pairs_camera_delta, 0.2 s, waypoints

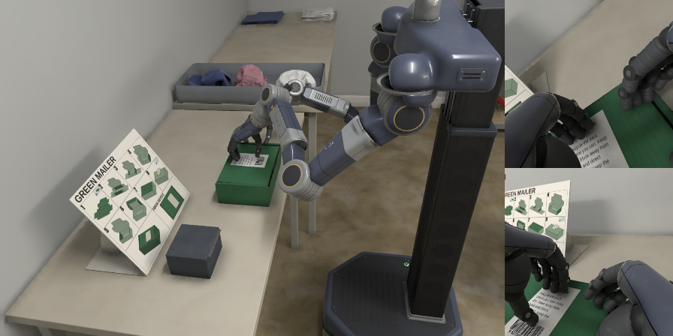R 13 -96 1412, -12 96 -24, -99 -12 2, 52, tips 15 13 125, 21 80 126, 4 81 125, -13 79 121, -28 83 109. L -15 -47 1356, 13 83 55, 98 -1 -21, 50, tips 15 -16 125, 21 -83 125, 4 -78 125, -13 -78 122, -28 -80 109. Base. Camera 812, -8 -83 -56

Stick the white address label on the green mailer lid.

R: position x=+1 y=+10 z=+3 rotation rx=-0.3 ry=+0.7 rz=-1.7 grip=-1 thumb thumb_x=+0 thumb_y=+1 thumb_z=+0 index index_x=+0 index_y=+0 index_z=+0 middle middle_x=+0 middle_y=+0 middle_z=+0 ring ring_x=-4 ring_y=+1 ring_z=+1 little little_x=+0 little_y=+0 little_z=+0 | L: position x=+16 y=+7 z=+0 rotation rx=-0.6 ry=+0.7 rz=-0.7 grip=-4 thumb thumb_x=+0 thumb_y=+0 thumb_z=+0 index index_x=+0 index_y=+7 index_z=+0 ring ring_x=+0 ring_y=+0 ring_z=+0 little little_x=+0 little_y=+0 little_z=+0 | base forward=+0 left=+0 turn_left=+0.0
